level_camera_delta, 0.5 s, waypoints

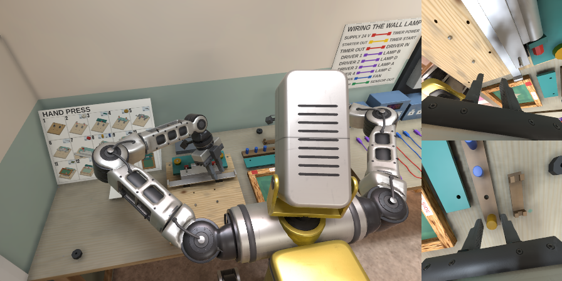R 304 776 798, 1 100 0, -17 0 99, 36. L 5 705 584, 33 92 -23, 58 0 82, 34. Base. Camera 814, -2 68 73, 100 3 0

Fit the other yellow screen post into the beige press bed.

R500500500500500501474 L500500500500500500500 B500500500
